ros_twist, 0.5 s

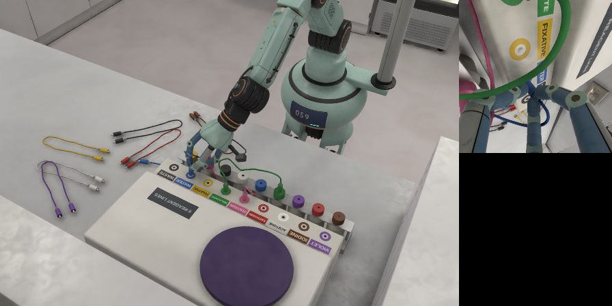R 680 -110 154, 51 -39 -76, 60 -47 64, 10, tips 0 -20 146, 9 3 144, -9 3 144. Base. Camera 1360 392 1027, -62 -35 -70, -50 86 1

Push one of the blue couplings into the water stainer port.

twist: {linear: {x: 0.002, y: -0.005, z: -0.003}, angular: {x: 0.00, y: 0.00, z: 0.00}}
gripper: {position: 0.000}
thumb: {thumb_x: 0.000, thumb_y: 0.000, thumb_z: 0.000}
index: {index_x: 0.000, index_y: 0.000, index_z: 0.000}
middle: {middle_x: 0.000, middle_y: 0.000, middle_z: 0.000}
cmd_vel: {linear: {x: 0.000, y: 0.000}, angular: {z: 0.000}}
